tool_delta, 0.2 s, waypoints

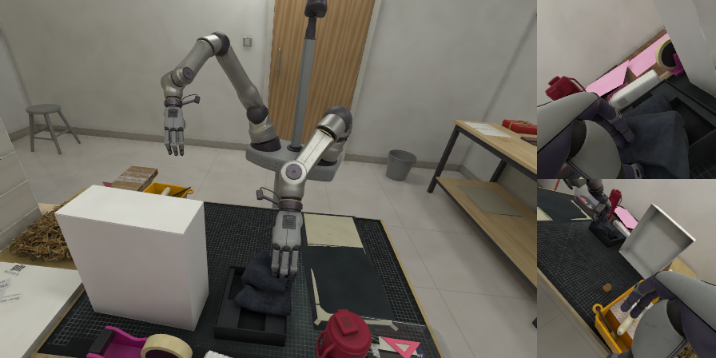R -309 450 967, 1 100 0, 17 0 -99, 60, tips 16 13 137, 26 89 138, 5 90 138, -15 90 133. L 67 565 506, -2 99 -17, 6 17 98, 31, tips 17 -26 137, 24 -72 138, 6 -75 138, -14 -76 134. Camera 654, 4 50 86, 100 -7 0

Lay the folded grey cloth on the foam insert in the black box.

R500500500t500499500i500501500m500500500r500500500 L500498499503500500491t500495500i499506500m500505500r500505500
